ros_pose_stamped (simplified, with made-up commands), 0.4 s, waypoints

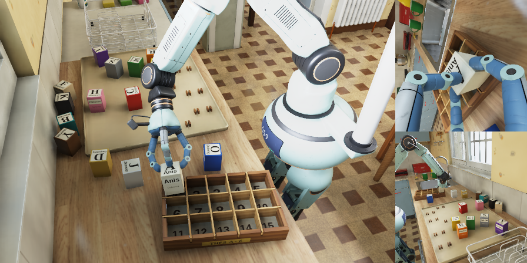R 491 169 118, 8 84 -54, -21 -51 -83, 29, tips 0 -7 136, 30 4 144, -30 5 144. Base. Camera 578 731 764, -20 -70 -68, -96 28 0
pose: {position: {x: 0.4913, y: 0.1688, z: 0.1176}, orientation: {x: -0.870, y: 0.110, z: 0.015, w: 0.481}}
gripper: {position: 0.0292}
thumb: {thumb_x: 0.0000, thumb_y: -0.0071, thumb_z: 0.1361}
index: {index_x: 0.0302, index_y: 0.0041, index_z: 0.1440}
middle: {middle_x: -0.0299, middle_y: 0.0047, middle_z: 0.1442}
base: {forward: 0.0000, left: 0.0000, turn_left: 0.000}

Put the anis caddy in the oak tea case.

pose: {position: {x: 0.4890, y: 0.1723, z: 0.1112}, orientation: {x: -0.878, y: 0.104, z: 0.002, w: 0.467}}
gripper: {position: 0.0142}
thumb: {thumb_x: 0.0000, thumb_y: -0.0068, thumb_z: 0.1360}
index: {index_x: -0.0078, index_y: 0.0000, index_z: 0.1259}
middle: {middle_x: 0.0081, middle_y: -0.0003, middle_z: 0.1252}
